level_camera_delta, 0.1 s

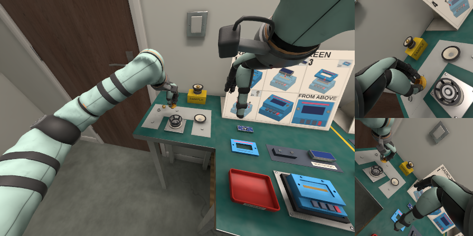R 121 148 223, 0 100 0, 10 0 99, 81, tips 13 -10 103, 18 89 104, 3 89 105. L -31 289 413, -2 100 -1, -43 -2 -90, 11, tips 12 -28 104, 20 -52 106, 5 -52 105. Camera 390, -2 67 74, 100 3 0

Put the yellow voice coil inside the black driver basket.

R500500500500500500500 L508515468499500500498t500499500i499500500m500501500
